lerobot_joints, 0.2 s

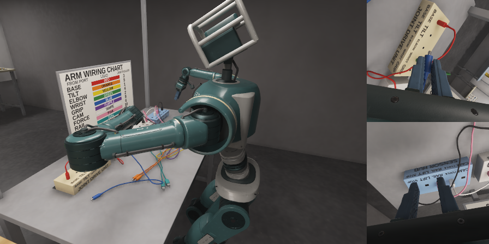R joints 63 88 -57 84 90 -76 -4, 446 -581 193, 34 0 -94, 0 100 0, 30. L joints 89 47 -96 128 42 -91 15, 478 190 173, 66 19 -73, 66 32 68, 12. Torso joints 405. Base. Camera -63 753 598, 30 -87 -39, -94 -33 3
{"right_j1.pos": 63.0, "right_j2.pos": 88.3, "right_j3.pos": -56.9, "right_j4.pos": 84.1, "right_j5.pos": 90.3, "right_j6.pos": -75.9, "right_j7.pos": -4.5, "right_grip.pos": 27, "left_j1.pos": 88.6, "left_j2.pos": 47.3, "left_j3.pos": -95.9, "left_j4.pos": 128.0, "left_j5.pos": 42.2, "left_j6.pos": -91.0, "left_j7.pos": 15.4, "left_grip.pos": 11, "t1.pos": 404.6, "forward.pos": 0.0, "left.pos": 0.0, "turn_left.pos": 0.0}

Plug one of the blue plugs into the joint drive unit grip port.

{"right_j1.pos": 63.1, "right_j2.pos": 88.3, "right_j3.pos": -56.9, "right_j4.pos": 84.1, "right_j5.pos": 90.3, "right_j6.pos": -75.9, "right_j7.pos": -4.5, "right_grip.pos": 27, "left_j1.pos": 85.0, "left_j2.pos": 43.5, "left_j3.pos": -92.6, "left_j4.pos": 123.7, "left_j5.pos": 39.2, "left_j6.pos": -89.1, "left_j7.pos": 32.4, "left_grip.pos": 0, "t1.pos": 404.4, "forward.pos": 0.0, "left.pos": -0.1, "turn_left.pos": 0.0}
